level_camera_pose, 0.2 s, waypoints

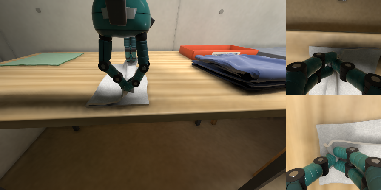R -47 98 438, -2 100 6, 9 6 -99, 0, tips 0 -5 145, 12 8 145, -12 7 147. L -34 99 208, -1 100 -1, -100 -1 -5, 0, tips 0 6 144, 12 -2 146, -12 -6 144. Base. Head 0 32. Camera 154, 0 53 85, 100 0 0
R488525360498600506509506401000t500500500i500500500m500500500 L492525302499600499400499495000t500500500i500500500m500500500 B500500500 E500500

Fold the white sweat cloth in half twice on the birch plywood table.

R489526360499600505510505401000t500529480i500478489m500474486 L493527302499600500400499495000t500473482i500522487m500519490
